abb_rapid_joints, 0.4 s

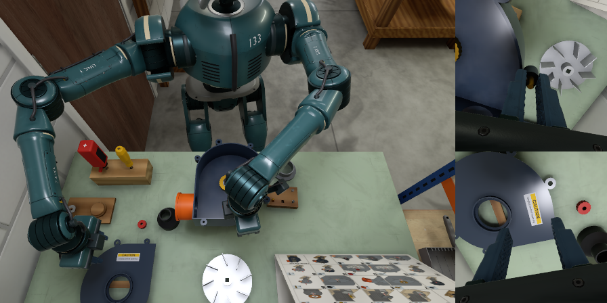R joints 109 54 -122 71 -74 78 -68, 531 -430 922, 0 0 -100, -98 19 0, 46. L joints 105 -7 -104 49 -69 89 143, 540 -54 997, 0 1 -100, 100 -1 0, 13. Torso joints 356. Base. Camera 704 -116 1635, -49 8 -87, 18 98 -1
T_ROB_R: MoveAbsJ [109.0,54.2,-122.2,70.6,-73.8,78.4,-67.5], vmax, fine, tool0;
T_ROB_R: g_MoveTo 45.7;
T_ROB_L: MoveAbsJ [105.1,-6.7,-104.0,48.7,-68.5,88.8,142.6], vmax, fine, tool0;
T_ROB_L: g_MoveTo 12.8;
Set_torso [356.2];
Set_base [0.0,0.0,0.0];

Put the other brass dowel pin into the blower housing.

T_ROB_L: MoveAbsJ [105.3,-7.0,-103.9,48.0,-68.4,89.2,142.3], vmax, fine, tool0;
T_ROB_L: g_MoveTo 21.7;
